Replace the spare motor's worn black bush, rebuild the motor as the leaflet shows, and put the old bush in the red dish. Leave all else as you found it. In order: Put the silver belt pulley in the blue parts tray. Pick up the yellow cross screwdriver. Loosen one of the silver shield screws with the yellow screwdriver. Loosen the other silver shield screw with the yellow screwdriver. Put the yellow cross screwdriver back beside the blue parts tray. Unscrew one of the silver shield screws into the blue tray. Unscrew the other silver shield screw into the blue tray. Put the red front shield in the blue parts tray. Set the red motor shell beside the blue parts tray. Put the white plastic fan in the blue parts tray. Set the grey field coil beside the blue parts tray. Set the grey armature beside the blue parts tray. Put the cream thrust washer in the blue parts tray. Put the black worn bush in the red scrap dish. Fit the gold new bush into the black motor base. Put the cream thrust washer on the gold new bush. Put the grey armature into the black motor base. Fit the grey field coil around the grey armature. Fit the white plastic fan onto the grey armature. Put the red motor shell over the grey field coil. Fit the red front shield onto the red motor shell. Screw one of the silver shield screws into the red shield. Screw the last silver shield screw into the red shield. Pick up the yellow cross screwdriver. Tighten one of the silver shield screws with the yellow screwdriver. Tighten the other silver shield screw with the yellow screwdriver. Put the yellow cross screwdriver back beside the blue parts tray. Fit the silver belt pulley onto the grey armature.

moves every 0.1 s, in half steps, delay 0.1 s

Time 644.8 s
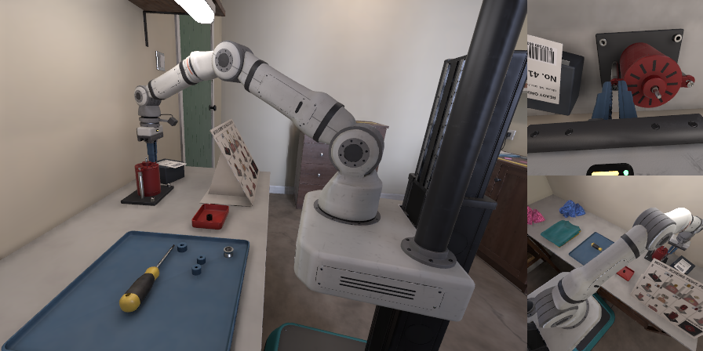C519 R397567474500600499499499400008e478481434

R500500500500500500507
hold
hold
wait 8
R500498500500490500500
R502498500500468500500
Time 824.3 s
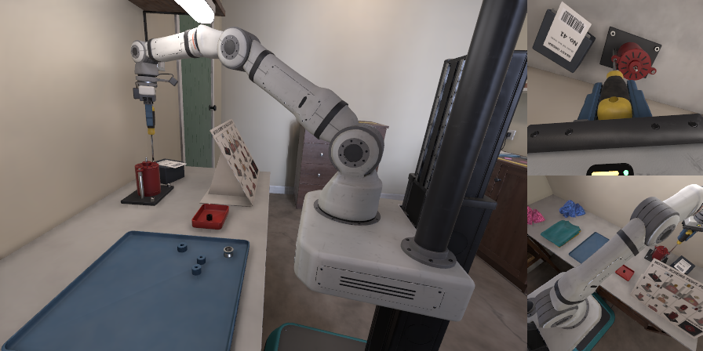C519 R398533473500600499536499407031e481474432

R500494500
R502494500
hold
R500498500
hold
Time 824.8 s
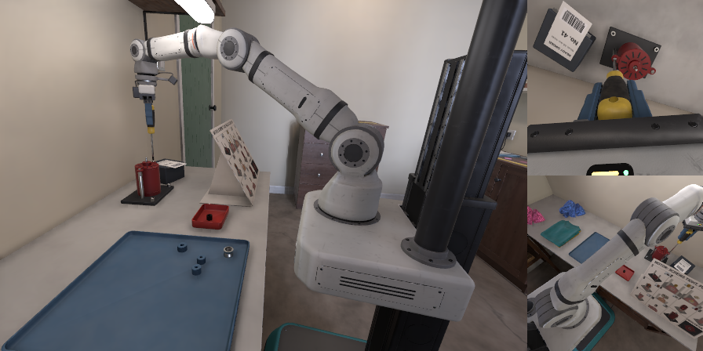C519 R398532473500600499537499407031e482474432

hold
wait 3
R500496500
R504496499500494502500
R504498499500464502500
R502498500500432500500
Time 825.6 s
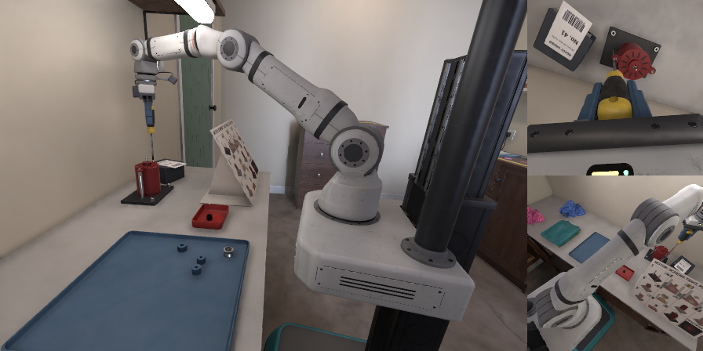C519 R398532473499600499540499408031e482472432

R498500500500414498500
R498502500500410498500
R500498500500408500500
R504496499500408502500
R502498500500410500500
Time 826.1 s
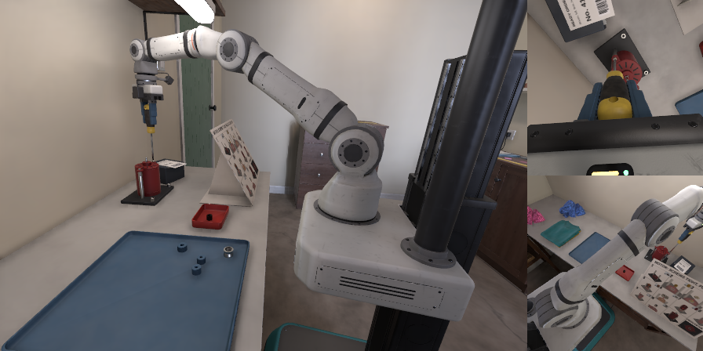C519 R398532473500600499592499461031e481474432

R502500500500410500500
R500500500500408500500
R502498500500408500500
R500496500500410500500
R500500500500410500500
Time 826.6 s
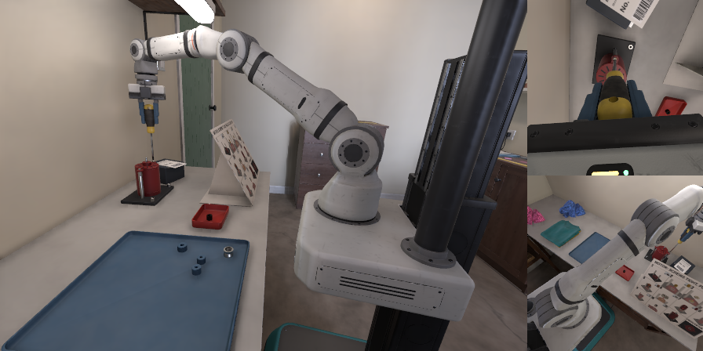C519 R399531473501600499592499539031e481474432

R500500500500408500500
R502500498502408500500
R502500498502408500500
R502500500500410500500
R500498502500410500500
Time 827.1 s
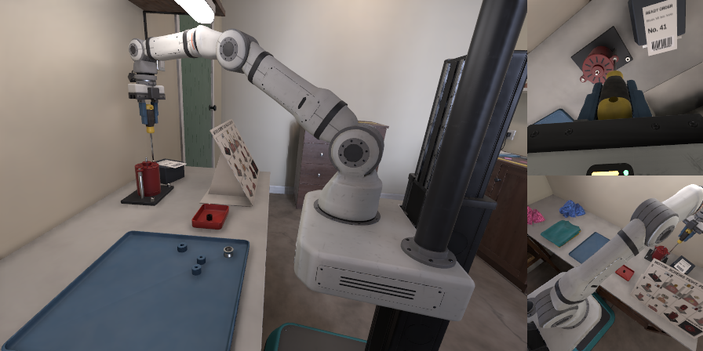C519 R399532473501600501536499593031e481474432

R500498502500410500500
R500498500500408500500
R500500500500414500500
R500500502500444500500
hold
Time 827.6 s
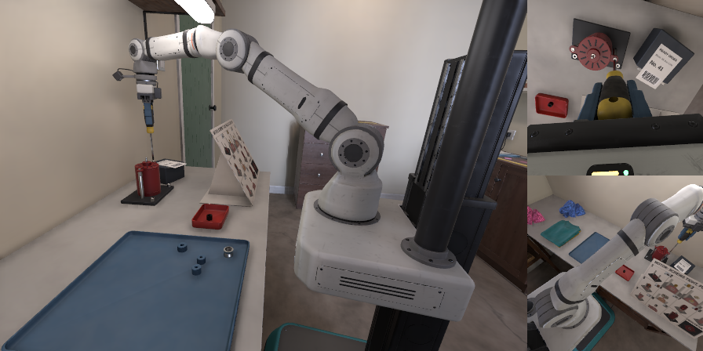C519 R399532474500600501461499592031e481474432

R500498500
R500498500500500500500
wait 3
R502500500
R502502500
R502504500
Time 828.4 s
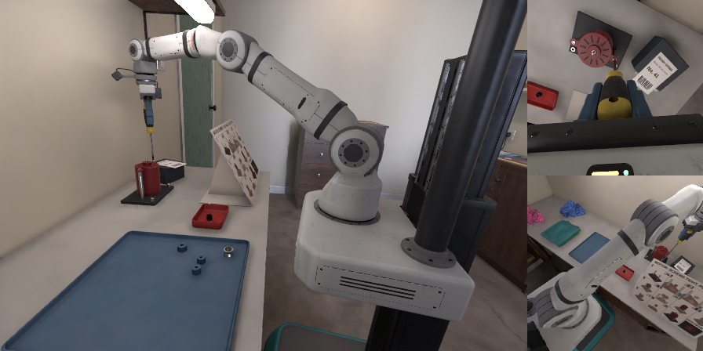C519 R399532474500600501457499590031e481474432

R500506500
R500506500
hold
R500506500
hold
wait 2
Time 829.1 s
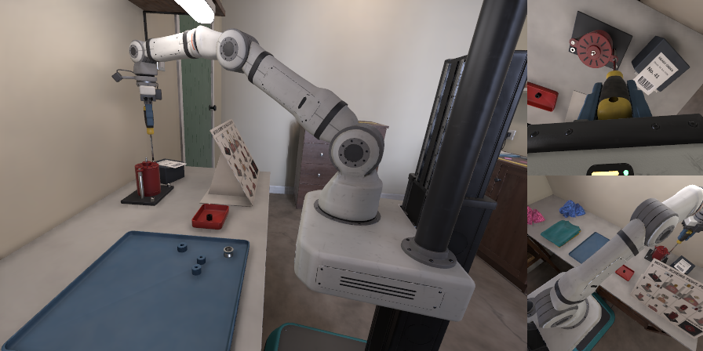C519 R399533474500600501457499590031e481474432

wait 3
R500508500
hold
R500508500
R502508500500512500500
R502510500500532500500
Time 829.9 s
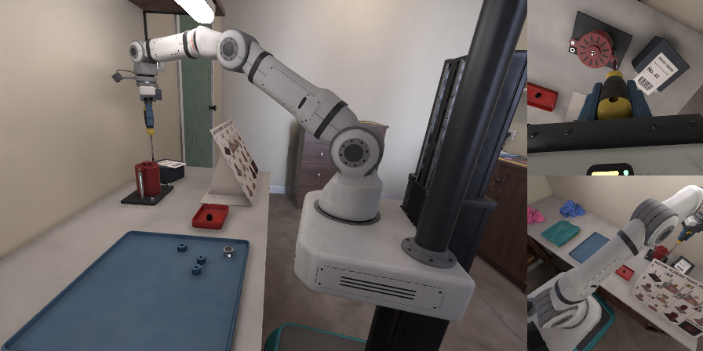C519 R399533474500600501458499591031e481474432

R502510500500550500500
R498510500500556498500
R498510500500558498500
R498510500500558498500
R500510500500558500500
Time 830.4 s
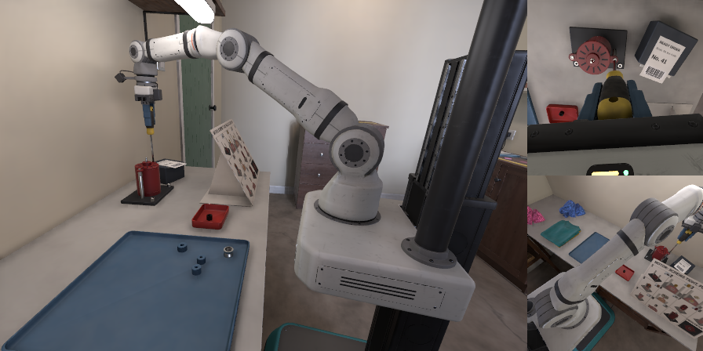C519 R399533474500600501500499600031e481474432

R502510502498558500500
R502510502498558500500
R502510500500558500500
R498510500500558498500
R498510500500558498500
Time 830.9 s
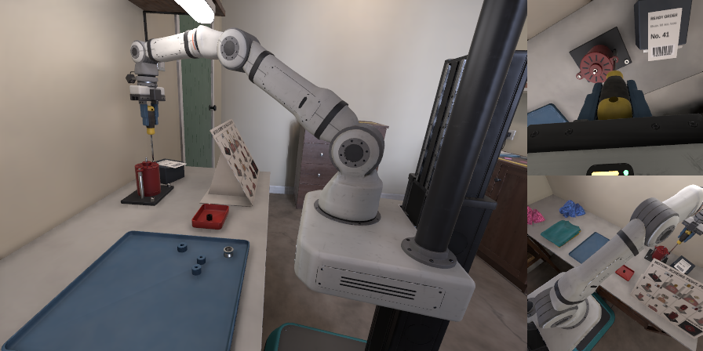C519 R399533474500600501548499588031e481474432

R498510500500558498500
R502510500500558500500
R500510500500558500500
R502510502498558500500
R498510500500558498500
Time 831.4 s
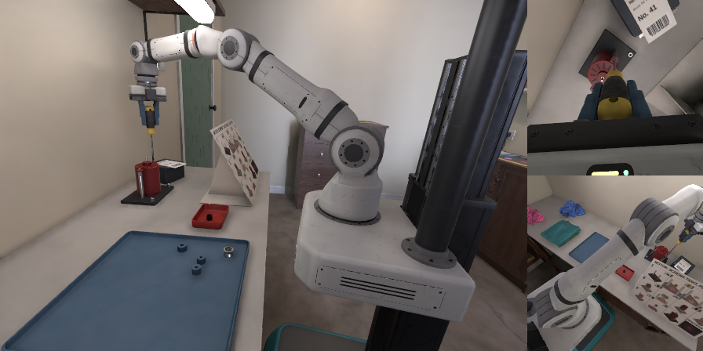C519 R399533473500600500584500554031e482474432

R498510500500558498500
R498510500500558498500
R500510500500558500500
R500510500500558500500
R500510500500558500500
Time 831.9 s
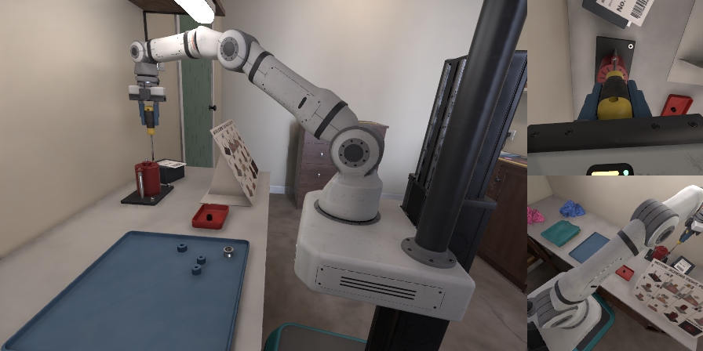C519 R399533473500600500600500507031e481474432

R500510500500558500500
R500510500500558500500
R498510500500558498500
R498510502498558498500
R500510500500558500500
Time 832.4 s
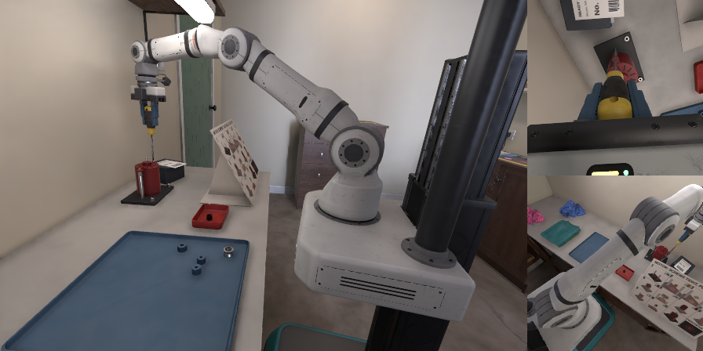C519 R398533473500600499591500458031e482474432

R500510500500558500500
R500510500500558500500
R498510502498558498500
R498512500500558498500
R498510500500558498500
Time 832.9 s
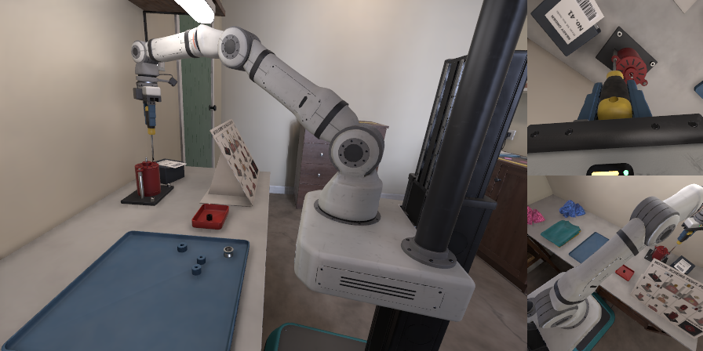C519 R398533473499600498559499419031e482473432

R500504500500544500500
R500498500500520500500
R500498500500500500500
R500498500500490500500
R500496500500492500500
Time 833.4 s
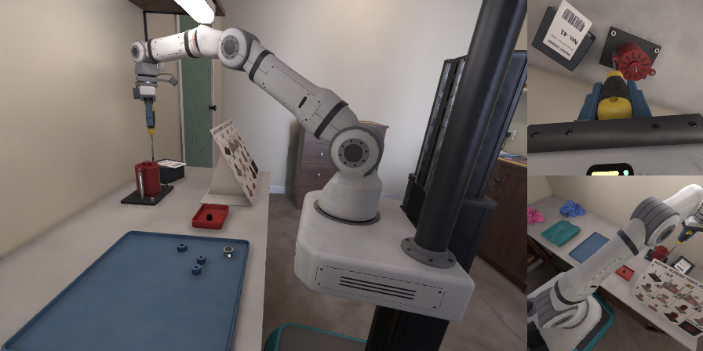C519 R398533473499600499540499408031e482473432

R500494500500496500500
R500494500
R502494500
hold
hold
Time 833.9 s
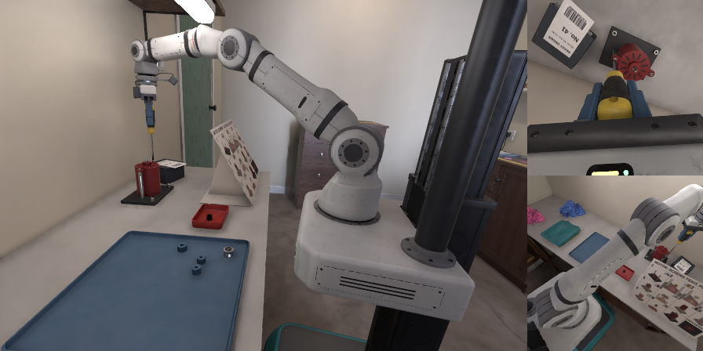C519 R398532473499600499543499410031e482473432

hold
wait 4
R500498500500494500500
R500498500500464500500
R500498500500432500500
R500500500500414500500
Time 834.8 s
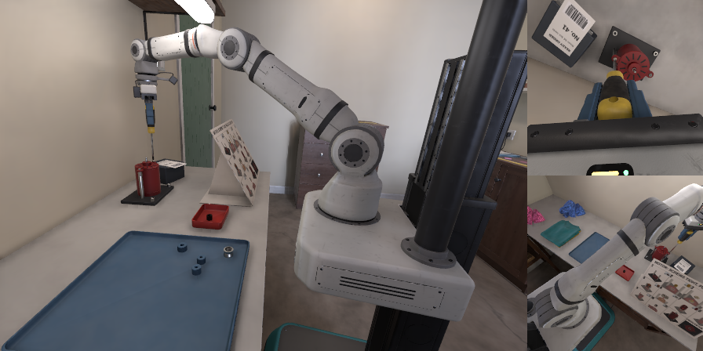C519 R398532473500600499557499418031e482474432

R500498500500410500500
R500498500500408500500
R500498500500408500500
R502500500500410500500
R502500500500410500500
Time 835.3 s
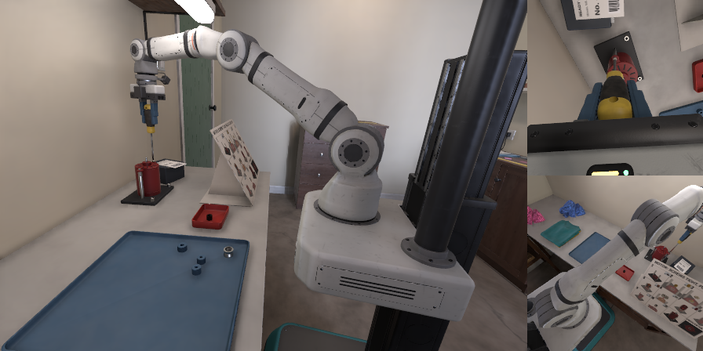C519 R398532473501600499599499483031e481474432

R502500500500408500500
R500498500500408500500
R500500500500408500500
R500500500500410500500
R500500500500410500500
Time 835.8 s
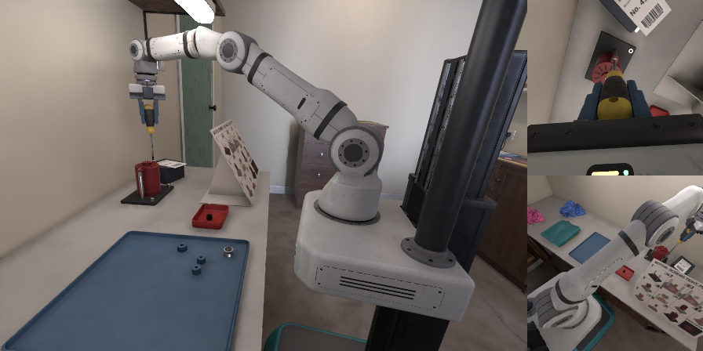C519 R399532473501600500581499559031e481475432

R502498498502408500500
R502498498502408500500
R502498500500410500500
R500498502500410500500
R500500502500408500500
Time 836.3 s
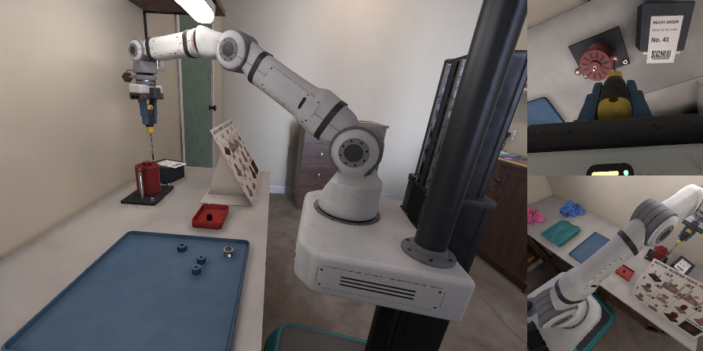C519 R399532474501600501514499599031e481474432

R500498500500408500500
R500498500500414500500
R500498502500444500500
hold
hold
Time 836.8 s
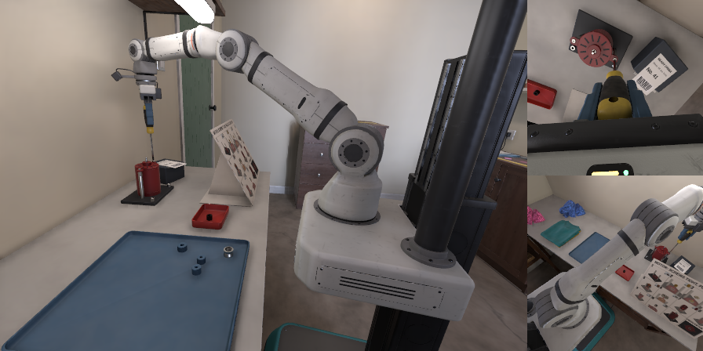C519 R399532475500600501451499587031e481474432

hold
hold
R502500498
R500504498
R500504500
R500506500
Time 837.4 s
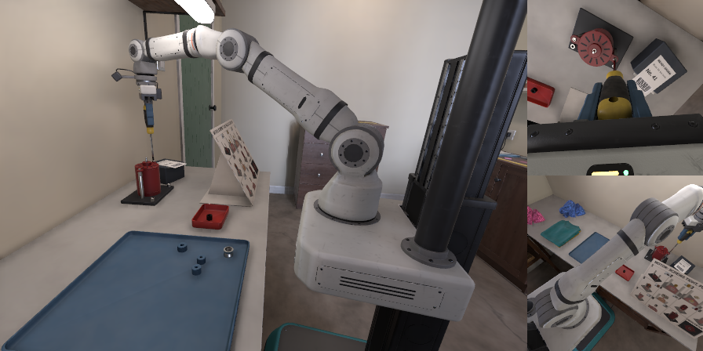C519 R399533474500600501451499587031e481474432

R502504500
R502506500
R500506500
hold
hold
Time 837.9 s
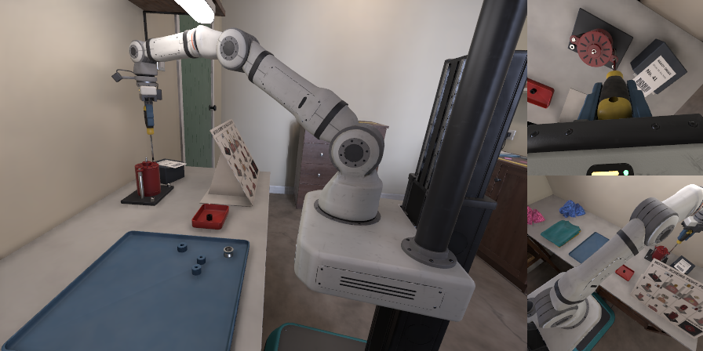C519 R399533474500600501451499587031e481474432

hold
hold
hold
hold
R500506500
R500508500
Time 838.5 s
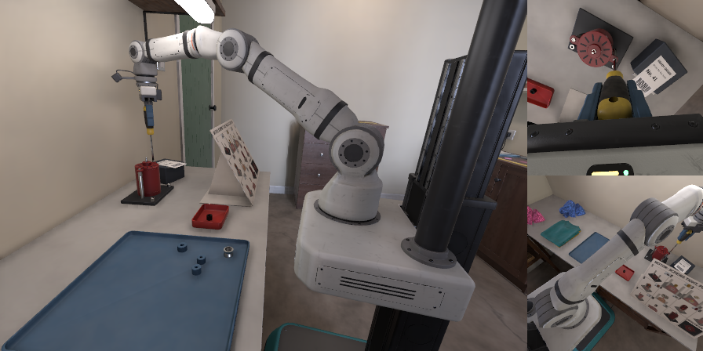C519 R399533474500600501451499587031e481474432

hold
R500510500500512500500
R500510500500532500500
R500510500500550500500
R500510500500556500500
R502510502498558500500
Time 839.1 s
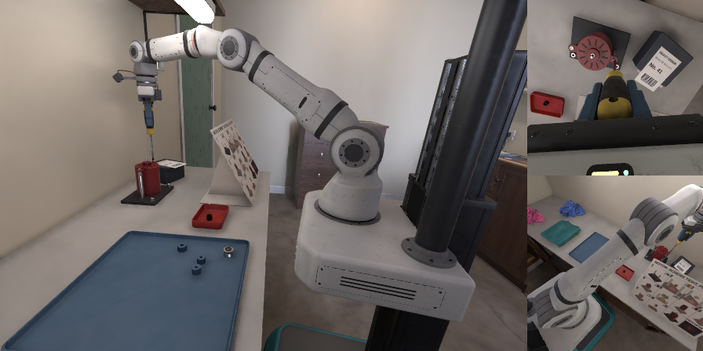C519 R399533474500600502478498598031e481474432

R502510502498558500500
R498510502498558498500
R498510500500558498500
R498510500500558498500
R502510500500558500500
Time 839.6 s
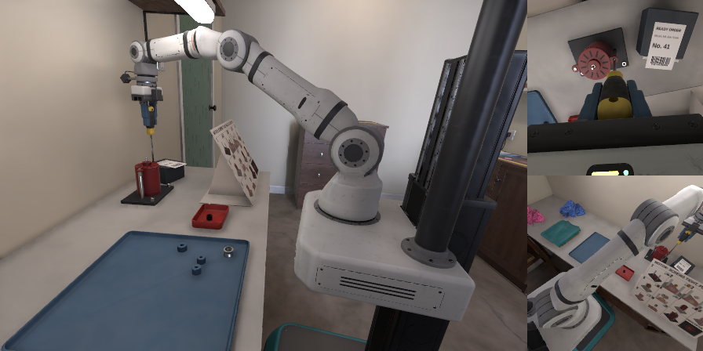C519 R399533474500600501528499596031e481474432

R498510500500558498500
R498510500500558498500
R498510500500558498500
R500510500500558500500
R500510500500558500500
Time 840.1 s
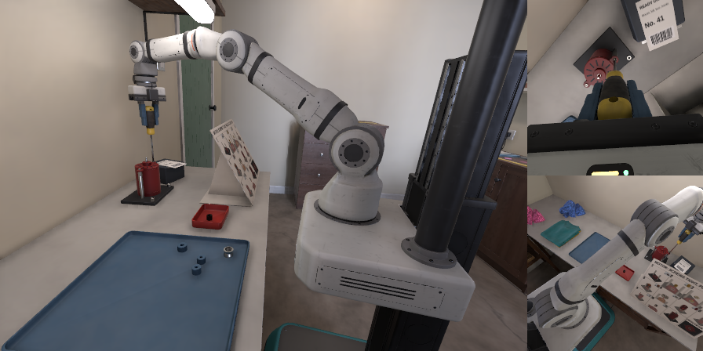C519 R399533473501600500571499571031e481474432

R500510500500558500500
R500510500500558500500
R500510500500558500500
R498510500500558498500
R498510500500558498500
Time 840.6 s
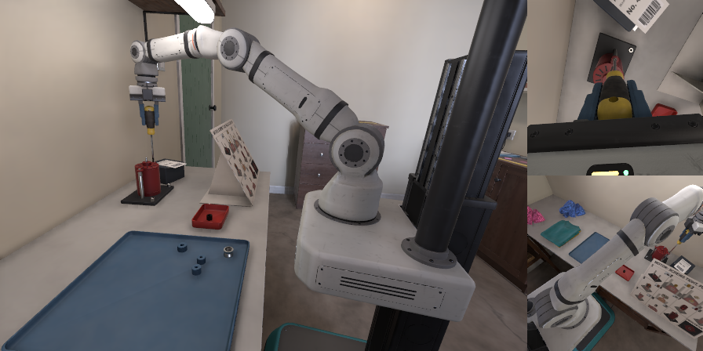C519 R399533473501600500596500528031e481474432

R500510498500558500500
R500510500500558500500
R500510502498558500500
R498510502498558498500
R500510500500558500500
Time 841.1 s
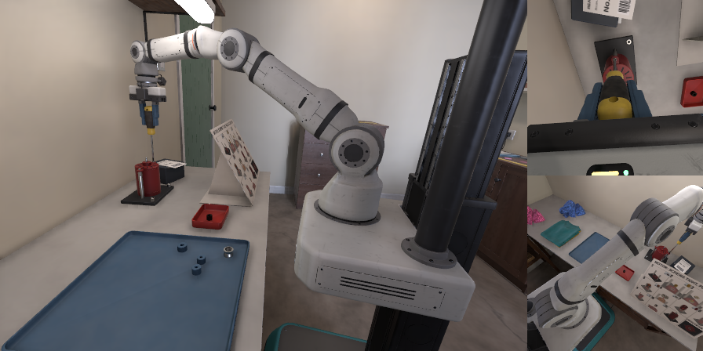C519 R398533473500600499598500478031e481474432

R500510500500558500500
R500510500500558500500
R498510500500558498500
R498510500500558498500
R500510500500558500500
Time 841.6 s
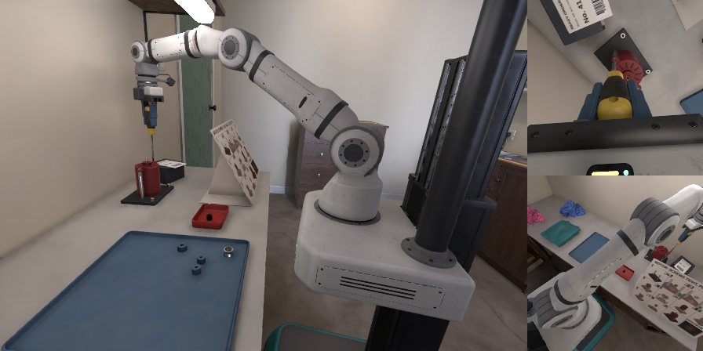C519 R398533473500600499575500434031e482474432

R500510500500558500500
R500510500500558500500
R498504500500544498500
R500500500500518500500
R500498500500498500500
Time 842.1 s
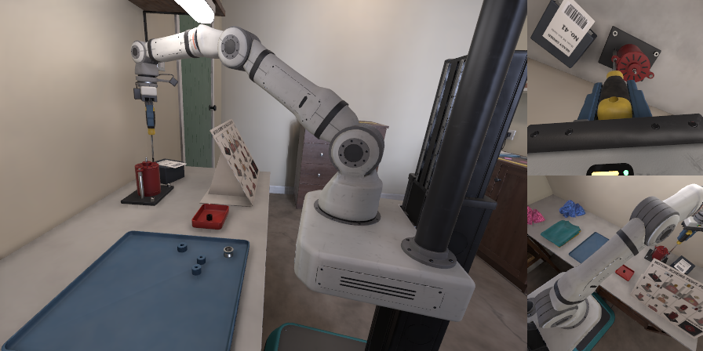C519 R398533473499600499545499411031e482473432

R500498500500492500500
R500498500500492500500
R500496500
R502494500
R500492500
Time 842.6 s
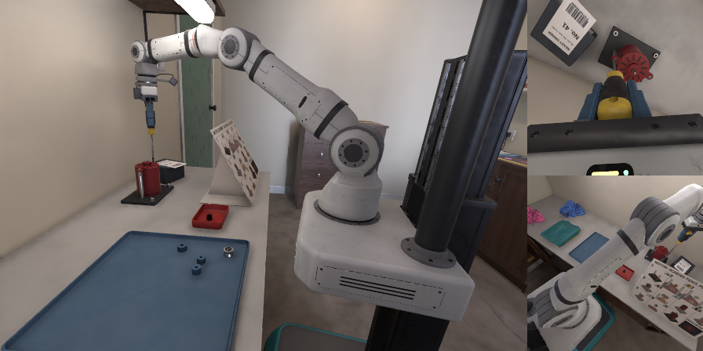C519 R398533473499600499549500413031e482473432

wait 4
R500498500
hold
hold
R502498500500480500500
R502498500500446500500
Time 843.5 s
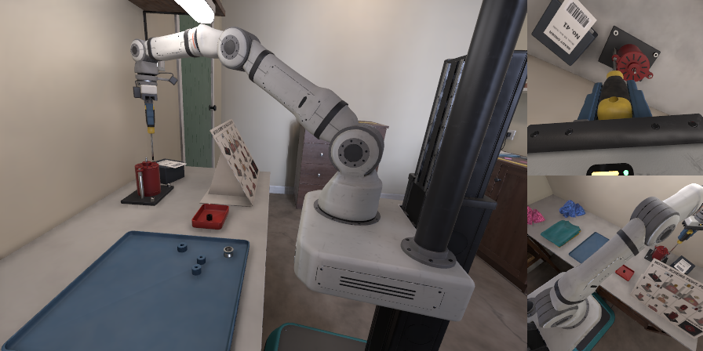C519 R398532473499600499553500415031e482473432

R502498500500420500500
R502500500500412500500
R502500500500410500500
R498498500500408498500
R500498502500408500500
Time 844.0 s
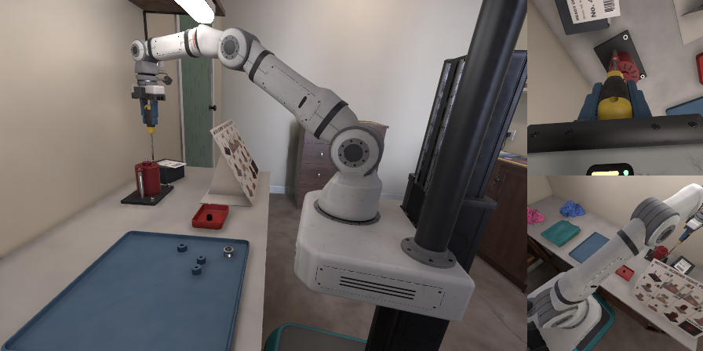C519 R398532473500600499597499474031e481474432

R500500500500410500500
R502498498502410500500
R500498498502408500500
R500500500500408500500
R502498500500410500500
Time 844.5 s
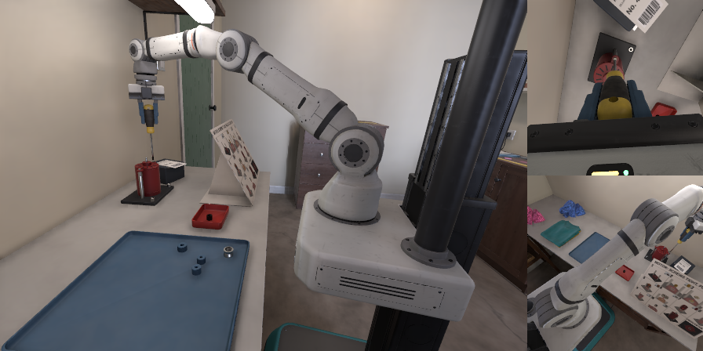C519 R399532473501600500586499552031e481474432

R502498500500410500500
R500498500500408500500
R500500502500408500500
R500500502500410500500
R500498500500410500500
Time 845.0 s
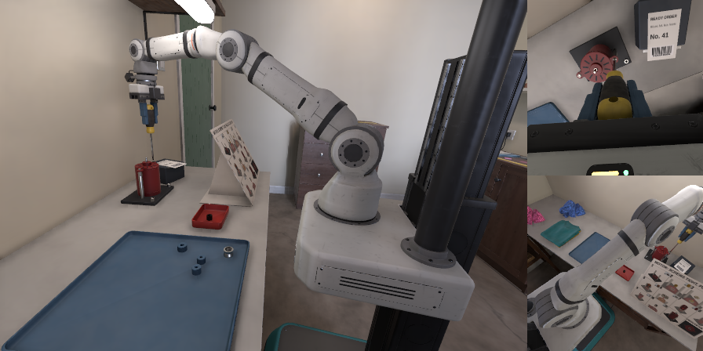C519 R399532474501600501523499597031e481474432

R500498498502408500500
R502500498502408500500
R500498500500408500500
R500496502500428500500
R500498502500462500500
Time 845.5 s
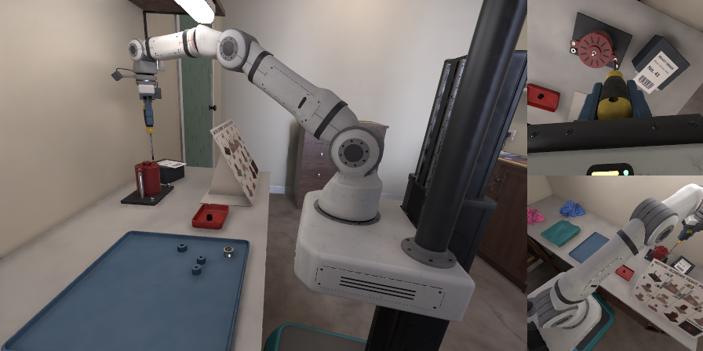C519 R399532475500600501449499586031e481474432

hold
R500498500
hold
hold
hold
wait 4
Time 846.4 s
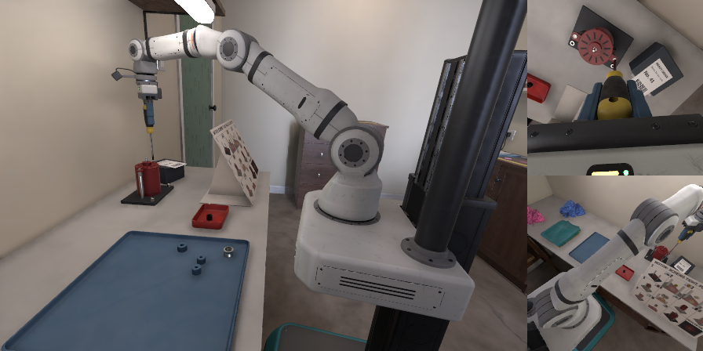C519 R399532475500600501445499584031e481474432

R502500500
hold
R502498500
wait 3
R500500500
R500502500
R500504500
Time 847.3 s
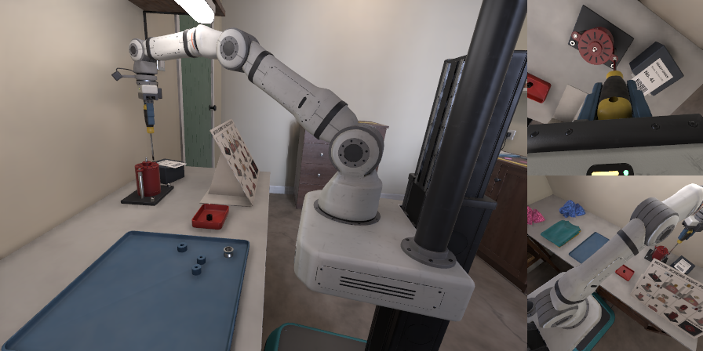C519 R399532475500600501445499584031e481474432

R502506500
R502506498
R502504498
R500506500
R500506500
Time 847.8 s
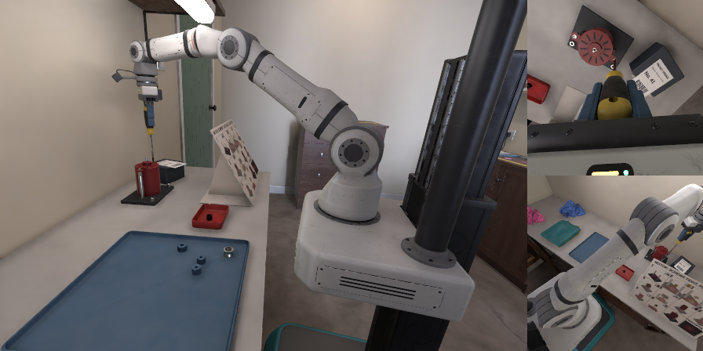C519 R399533474499600502445498584031e482473431

hold
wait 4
R500506500
R500508500
hold
R502510500500512500500
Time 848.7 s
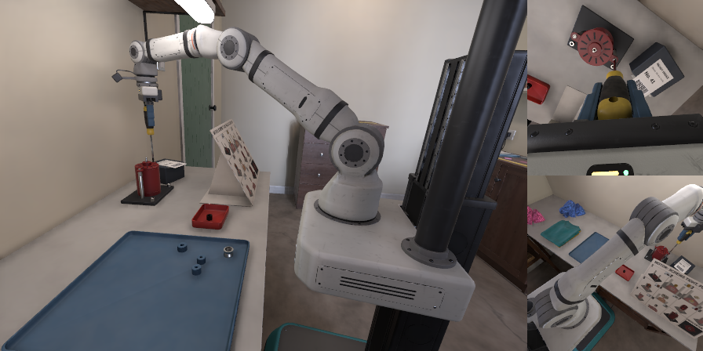C519 R399533474500600502445498584031e481473431

R502510498500532500500
R498510502498550498500
R498510500498556498500
R498510502498558498500
R502510498500558500500
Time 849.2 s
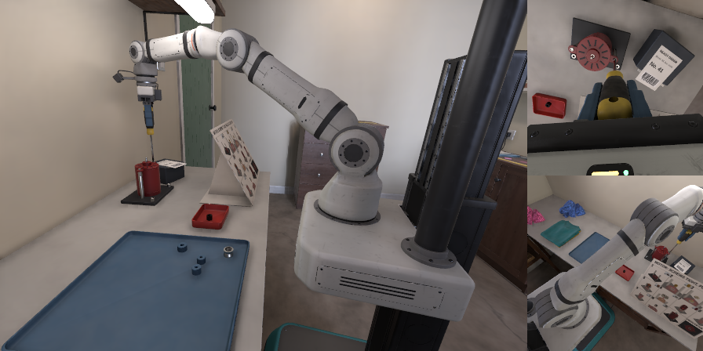C519 R399533474500600501481499598031e481474432

R502510498500558500500
R502510498500558500500
R498510502498558498500
R498510500498558498500
R498510500498558498500
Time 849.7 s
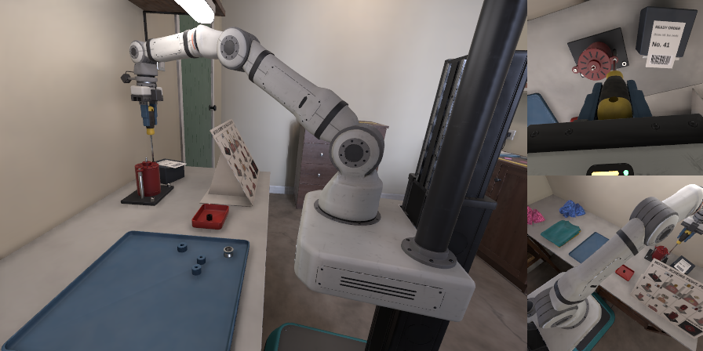C519 R399533474501600501531499595031e481474432

R500510498500558500500
R500510500498558500500
R500510500498558500500
R500510500498558500500
R498510498500558498500
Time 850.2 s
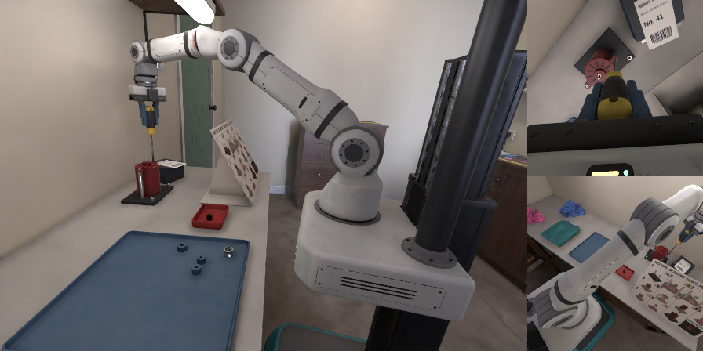C519 R399533473500600501573499568031e481474432

R498510498500558498500
R500510500498556500500
R500510500498556500500
R500510500498558500500
R498510498500558498500
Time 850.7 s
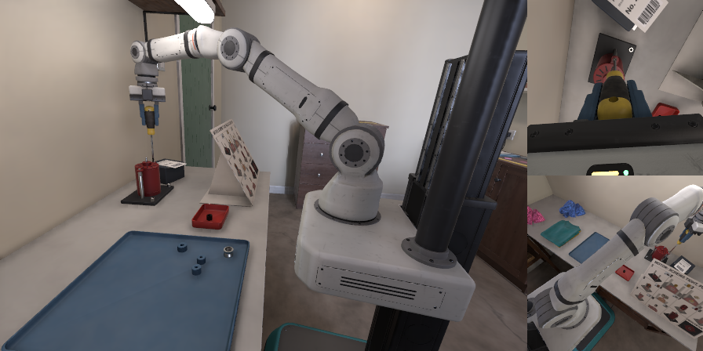C519 R399533473500600500597500525031e481474432

R500510498500558500500
R500510500498558500500
R500510500498558500500
R498510500498558498500
R498510498500558498500
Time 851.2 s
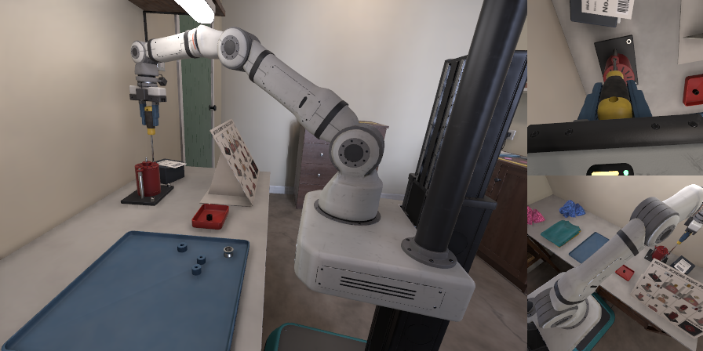C519 R398533473500600500597500476031e482473432

R500510502498558500500
R500510502498558500500
R500510502498558500500
R498510498500558498500
R498510500500558498500
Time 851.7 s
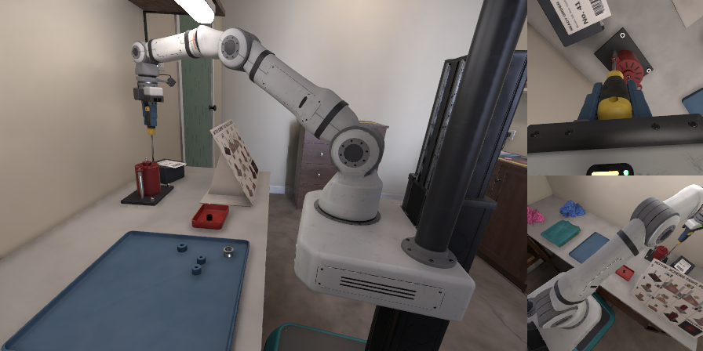C519 R398533473499600499573500432031e482473432

R498510498500558498500
R500504498500544500500
R500498500500518500500
R500498500500498500500
R500498500500490500500
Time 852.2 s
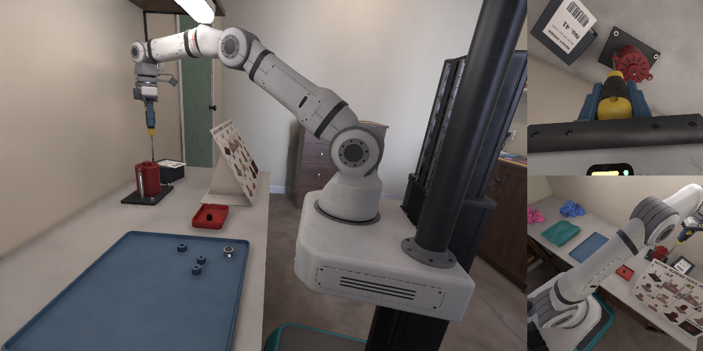C519 R398533473500600499552499415031e482473432

R500496500500492500500
R500494500
R500494500
R500494500
R500494500
